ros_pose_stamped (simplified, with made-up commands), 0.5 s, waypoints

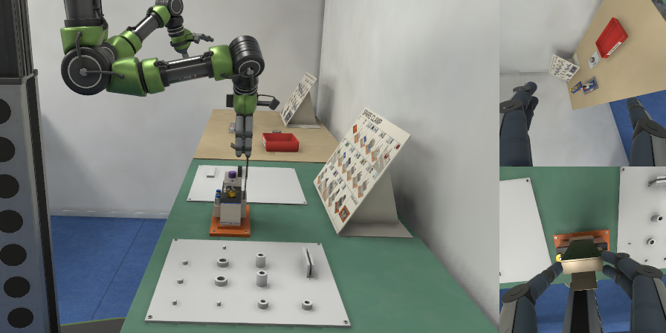R 456 -213 1003, 0 -1 -100, -27 -96 1, 55, tips 0 -37 146, 12 35 147, -12 36 146. L 469 491 1189, 71 50 -50, -41 -28 -87, 126, tips 0 75 145, 12 -74 147, -12 -74 147. Base. Camera 160 -1295 1282, 27 92 -28, 96 -27 4
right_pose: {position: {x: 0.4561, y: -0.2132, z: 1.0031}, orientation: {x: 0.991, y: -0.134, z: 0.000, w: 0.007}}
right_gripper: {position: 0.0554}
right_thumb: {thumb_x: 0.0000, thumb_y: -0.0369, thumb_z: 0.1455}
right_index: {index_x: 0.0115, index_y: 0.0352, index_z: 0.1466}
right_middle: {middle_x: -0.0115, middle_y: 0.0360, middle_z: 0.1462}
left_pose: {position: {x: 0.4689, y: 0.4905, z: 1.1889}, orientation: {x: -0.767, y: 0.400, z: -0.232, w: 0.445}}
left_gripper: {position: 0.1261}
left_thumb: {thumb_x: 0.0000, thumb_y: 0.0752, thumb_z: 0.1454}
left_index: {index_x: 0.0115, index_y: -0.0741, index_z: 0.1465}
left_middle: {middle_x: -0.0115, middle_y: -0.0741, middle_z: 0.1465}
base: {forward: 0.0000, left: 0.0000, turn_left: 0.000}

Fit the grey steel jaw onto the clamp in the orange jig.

right_pose: {position: {x: 0.4559, y: -0.2129, z: 0.9997}, orientation: {x: 0.991, y: -0.134, z: 0.000, w: 0.007}}
right_gripper: {position: 0.0405}
right_thumb: {thumb_x: 0.0000, thumb_y: -0.0267, thumb_z: 0.1442}
right_index: {index_x: 0.0115, index_y: 0.0229, index_z: 0.1446}
right_middle: {middle_x: -0.0115, middle_y: 0.0309, middle_z: 0.1455}
left_pose: {position: {x: 0.4687, y: 0.4906, z: 1.1890}, orientation: {x: -0.766, y: 0.400, z: -0.232, w: 0.446}}
base: {forward: 0.0002, left: 0.0000, turn_left: 0.000}
